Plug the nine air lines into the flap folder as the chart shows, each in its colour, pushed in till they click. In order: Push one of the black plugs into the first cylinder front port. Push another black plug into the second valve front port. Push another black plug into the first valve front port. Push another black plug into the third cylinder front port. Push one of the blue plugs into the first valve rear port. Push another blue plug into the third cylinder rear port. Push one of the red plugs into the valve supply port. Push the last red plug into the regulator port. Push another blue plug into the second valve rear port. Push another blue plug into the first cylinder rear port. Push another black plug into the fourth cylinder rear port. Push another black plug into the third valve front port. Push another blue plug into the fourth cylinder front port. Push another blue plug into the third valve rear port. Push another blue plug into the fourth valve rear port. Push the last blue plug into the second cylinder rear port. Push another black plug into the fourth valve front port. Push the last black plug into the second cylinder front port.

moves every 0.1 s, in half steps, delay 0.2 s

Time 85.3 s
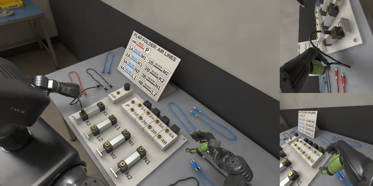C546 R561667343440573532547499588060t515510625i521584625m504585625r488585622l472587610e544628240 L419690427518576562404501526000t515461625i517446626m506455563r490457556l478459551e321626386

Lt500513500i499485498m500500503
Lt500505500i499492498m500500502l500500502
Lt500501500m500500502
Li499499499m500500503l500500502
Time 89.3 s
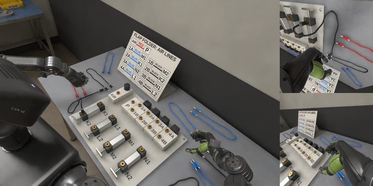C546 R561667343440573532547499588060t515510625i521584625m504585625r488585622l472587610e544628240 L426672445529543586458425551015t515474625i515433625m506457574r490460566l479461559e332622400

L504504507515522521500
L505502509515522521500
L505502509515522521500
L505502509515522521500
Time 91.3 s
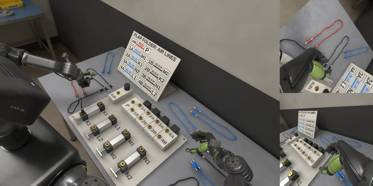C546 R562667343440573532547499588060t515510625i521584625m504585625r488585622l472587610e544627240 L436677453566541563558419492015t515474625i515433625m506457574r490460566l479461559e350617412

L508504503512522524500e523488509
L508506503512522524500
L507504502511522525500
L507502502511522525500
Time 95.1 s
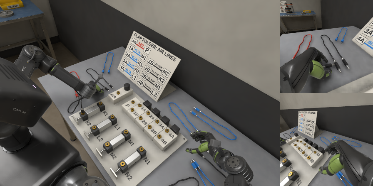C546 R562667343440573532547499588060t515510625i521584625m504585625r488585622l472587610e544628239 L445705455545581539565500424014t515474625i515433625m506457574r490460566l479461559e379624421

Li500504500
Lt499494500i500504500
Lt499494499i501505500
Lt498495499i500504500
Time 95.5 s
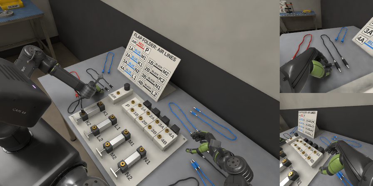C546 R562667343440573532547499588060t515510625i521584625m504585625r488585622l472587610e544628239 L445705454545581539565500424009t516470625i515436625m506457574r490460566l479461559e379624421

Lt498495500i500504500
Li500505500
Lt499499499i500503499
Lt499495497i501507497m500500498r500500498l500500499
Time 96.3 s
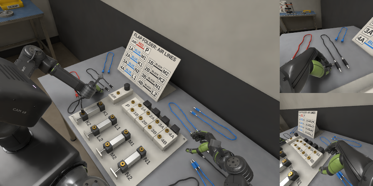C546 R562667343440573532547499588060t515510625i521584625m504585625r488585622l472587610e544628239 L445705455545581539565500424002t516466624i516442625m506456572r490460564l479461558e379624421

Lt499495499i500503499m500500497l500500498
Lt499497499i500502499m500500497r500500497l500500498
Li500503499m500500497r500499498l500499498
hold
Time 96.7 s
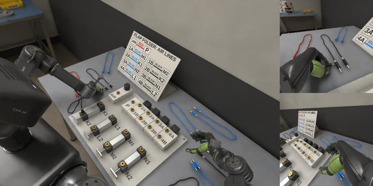C546 R562667343440573532547499588060t515510625i521584625m504585625r488585622l472587610e544628239 L445705455545581539565500424002t516465624i516441625m507456569r490460561l479461555e379624421

L497498500r500498499
L497492500r500499500
L499482498
L497472497
L496466495
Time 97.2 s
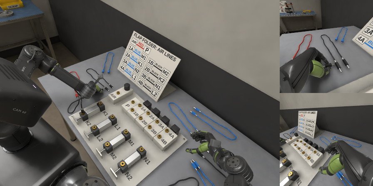C546 R562667343440573532547499588060t515510625i521584625m504585625r488585622l472587610e544628239 L445705455544581538565500424002t516466624i516440625m507456566r490458559l479460553e379624421

L495456494
L493454492
L493470495
hold
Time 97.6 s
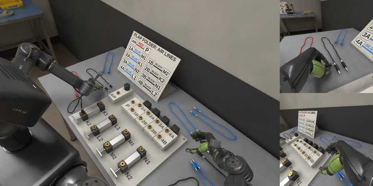C546 R562667343440573532547499588060t515510625i521584625m504585625r488585622l472587610e544628239 L444698454545581539565500424002t515466624i516440625m507456566r490458559l479460553e376620421

L498498501
hold
hold
hold
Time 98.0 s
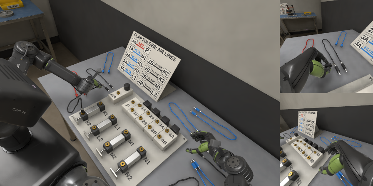C546 R562667343440573532547499588060t515510625i521584625m504585625r488585622l472587610e544628239 L444694453544581539565500424002t515466624i516440625m507456566r490458559l479460553e374619421

L502474496490490498500
L508452493479480494500e507468499
L512442492474476494500t501496499
L512444492474476494500t502495499i501505499r500500499
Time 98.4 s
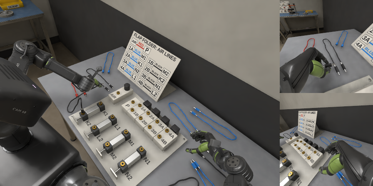C546 R562667343440573532547499588060t515510625i521584625m504585625r488585622l472587610e544628239 L444691453544582537569496428002t515466624i516440625m507456566r490458559l479460553e374618421

L512446492475476495500t501496499i500503499
L510442494475478495500
L509444492475478495500
L511446491474476494500r500500501
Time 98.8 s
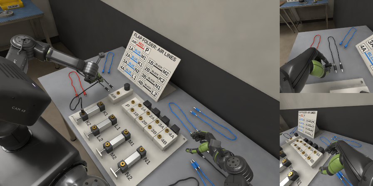C546 R562667343440573532547499588060t515510625i521584625m504585625r488585622l472587610e544628239 L447679451541587528580480444002t516465624i516440625m507456566r490458559l479460553e376611420

L515458487474476494500l500500501
L521472482475476495500
L524480479475476495500t501498500
L526482478474476494500
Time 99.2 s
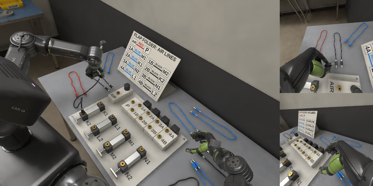C546 R562667343440573532547499588060t515510625i521584625m504585625r488585622l472587610e544628239 L451669448541589518587467464001t516464623i516441625m507456566r490459559l478460554e379606420

L524484476474478494500t502498500
L524484476475478495500t502497499
L523482478475476495500
L523482478475476492500
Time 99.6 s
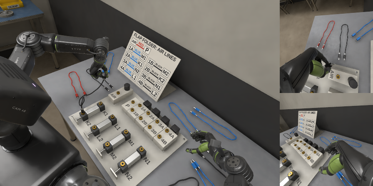C546 R562667343440573532547499588060t515510625i521584625m504585625r488585622l472587610e544628239 L457666443542590508590459488002t516465624i516441625m507456566r490458560l478460554e386606420

L523484478475476492500
L523486478475476495500
L523484478475478495500
L523484478474478494500
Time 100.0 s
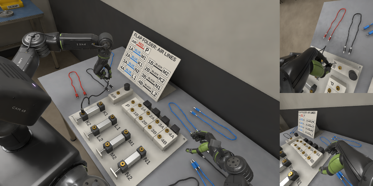C546 R562667343440573532547499588060t515510625i521584625m504585625r488585622l472587610e544628239 L463662437546589499588455513001t516465624i516441625m507456566r490458560l478460554e391606420

L522484476474476494500
L523486475475476492500
L529496470475476492500e517506498
L532506467475476495500
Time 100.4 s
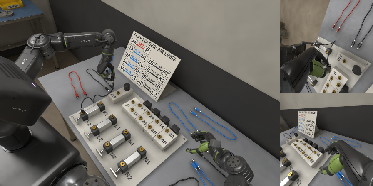C546 R562667343440573532547499588060t515510625i521584625m504585625r488585622l472587610e544628239 L469659432550586490582457537002t516465624i516441625m507456566r490458560l478460554e396608420

L534510463475476495500
L535510462475476492500
L534510463475478492500t500496499
L532510464474478494500
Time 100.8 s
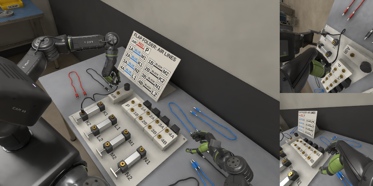C546 R562667343440573532547499588060t515510625i521584625m504585625r488585622l472587610e544628239 L477660424556581484572463559002t517465624i516441625m507456566r490458560l478460554e400610420

L534512463474476494500t499497500
L534510463475476492500t499498500
L534512463475476492500i500503499
L534512463474476494500t500497499i501504499r500500499l500500499
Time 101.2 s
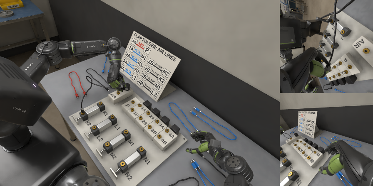C546 R562667343440573532547499588060t515510625i521584625m504585625r488585622l472587610e544628239 L485663416562575479558473577000t517464624i516441625m507456566r490458560l478460554e402616420

L534510460474478494500t500495498i501505499m500499499r500499498l500499499
L536512459475478492500t500496498i501503499m500499498l500499498
L543526455475476492500t500498499i500502500m500500499l501500499
L549540450476476494500t500497499i500503499l501500500
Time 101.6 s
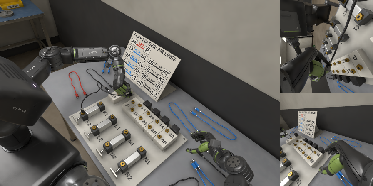C546 R562667343440573532547499588060t515510625i521584625m504585625r488585622l472587610e544628239 L494665407569568477543487590000t517463624i516442624m507456566r490458558l478459553e402623420

L551544446476476494500t500496499i500504499
L548542448476478494500t500495499i500505499m500500499
L526536469486488496500t501494498i501506498r499500499l500499499
L505528488t501493498i501507498m500499498r499499498
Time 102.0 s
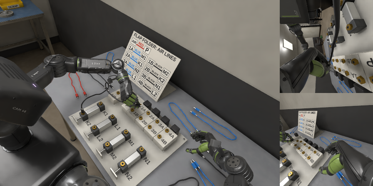C546 R562667343440573532547499588060t515510625i521584625m504585625r488585622l472587610e544628239 L507675395577560478523505597000t517462623i516443624m507456565r490458558l479459553e405636418

L496522498500500497500t501495498i501505498
L496520501t500498500i500501500
L497516500t500499500i500499500m500500501r500501501l500501501
L499510498m500501502r500501502
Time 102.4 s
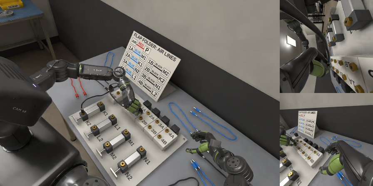C546 R562667343440573532547499588060t515510625i521584625m504585625r488585622l472587610e544628239 L508680394578559478522507597000t517462623i516444624m507455563r489457556l478458552e406639418

L497504500t499497499i500502499m500501503l501501502
hold
Li500503500r500500501
Lt500498500
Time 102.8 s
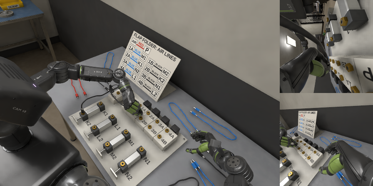C546 R562667343440573532547499588060t515510625i521584625m504585625r488585622l472587610e544628239 L508682394578559478522507597000t517463623i516443624m507456565r490458558l478459553e406640417

hold
Lt501497499m500500501
Lt501496499i501503499
hold
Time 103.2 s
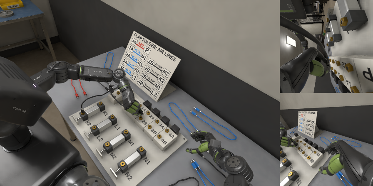C546 R562667343440573532547499588060t515510625i521584625m504585625r488585622l472587610e544628239 L508682394578559478522507597000t516463624i516443625m507456566r490458559l479459554e406640417

Lt500496499i501504499
Lt500492497i501508497
Lt501487495i502513495m500500498r500500499l500500499
L499496498495492507500r500499498l500499498
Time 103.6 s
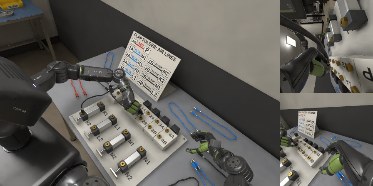C546 R562667343440573532547499588060t515510625i521584625m504585625r488585622l472587610e544628239 L508682394578559478522507597000t517462624i517443625m507456567r490458559l479459554e406640417

L499494498487484516500m500500497
L499494498483480520500m500499498r500499498e500486503
L499494498483478520500t501488496l500500499
L500494500483478520500m500499499
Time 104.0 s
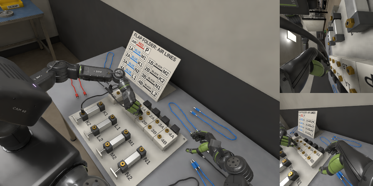C546 R562667343440573532547499588060t515510625i521584625m504585625r488585622l472587610e544628239 L508682394575564480514514598000t517461623i517444625m507456564r490457557l478458552e406640417

L500492500481478521500
L499492498481480521500
L499494498483480520500
L500494500484478522500
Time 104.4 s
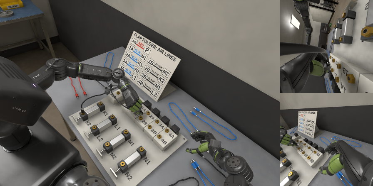C546 R562667343440573532547499588060t515510625i521584625m504585625r488585622l472587610e544628239 L508681394566573483494528596000t517461623i517444625m507455563r490457556l478458551e405637418

L500494500484478522500
L500492500481478521500
L500494500481478521500
L501494502483480520500
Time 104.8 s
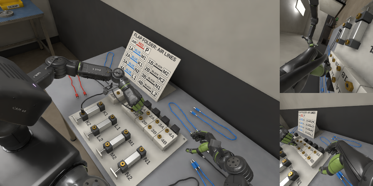C546 R562667343440573532547499588060t515510625i521584625m504585625r488585622l472587610e544628239 L508681394557581483474538589000t517461623i517444625m507455563r490457556l478458551e405634419

L500494500483480520500
L500492500484478522500
L498494501484478522500
L500494500483478520500
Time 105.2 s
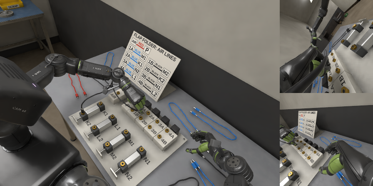C546 R562667343440573532547499588060t515510625i521584625m504585625r488585622l472587610e544628239 L509680394546586479454543577000t517461624i517444625m507455563r490457556l478458551e405631419

L500494500481478521500
L501494502483480523500
L501494502484480522500
L500494500483478520500
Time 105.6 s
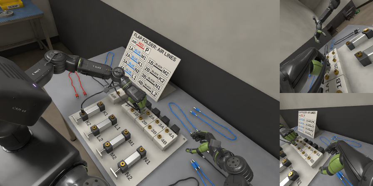C546 R562667343440573532547499588060t515510625i521584625m504585625r488585622l472587610e544628239 L509680394535590474435543562000t517462624i517444625m507455563r490457556l478458551e406627419

L498494501483478520500
L500494503484478522500
L500496503484478522500
L501496502483478520500
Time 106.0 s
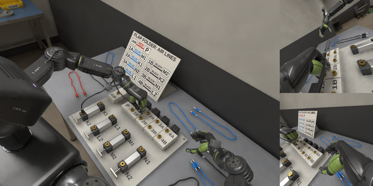C546 R562667343440573532547499588060t515510625i521584625m504585625r488585622l472587610e544628239 L509679394525591467419538545000t516462624i517444625m507455563r490457556l478458551e407622419

L500496500483480520500
L500494503484480522500t503487496r500500499
L498496504483478523500
L498498501483478523500
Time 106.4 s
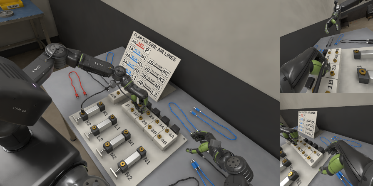C546 R562667343440573532547499588060t515510625i521584625m504585625r488585622l472587610e544628239 L509679394516590459408529527000t516462624i517444625m507455563r490457556l478458551e410618418

L498500501483480520500
L498502501483480520500t500486495i502513495
L498502501484478522500
L498502501484478522500
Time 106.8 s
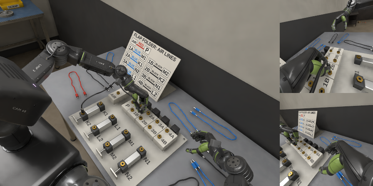C546 R562667343440573532547499588060t515510625i521584625m504585625r488585622l472587610e544628239 L509679395509585449402515508000t517462624i517444625m507455563r490457556l478458551e412613417

L498504501484478522500
L498504501486482517500
L498506501489488512500
L497508500494494508500
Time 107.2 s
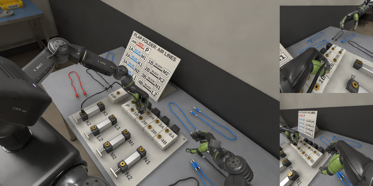C546 R562667343440573532547499588060t515510625i521584625m504585625r488585622l472587610e544628239 L509680395505580440400499491000t515462624i517444625m507455563r490457556l478458551e415609416

L496510498
L497508500
L497506500
L497504500
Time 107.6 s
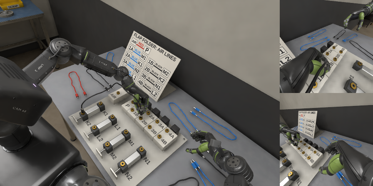C546 R562667343440573532547499588060t515510625i521584625m504585625r488585622l472587610e544628239 L509682395503577436401493487000t515462624i517444625m507455563r490457556l478458551e417609415

hold
hold
hold
hold
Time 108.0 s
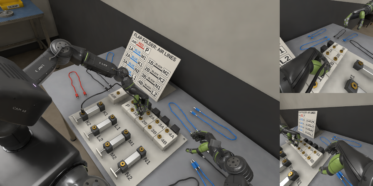C546 R562667343440573532547499588060t515510625i521584625m504585625r488585622l472587610e544628239 L509683395503577437401494487000t515462624i517444625m507455563r490457556l478458551e417610415

hold
hold
hold
hold
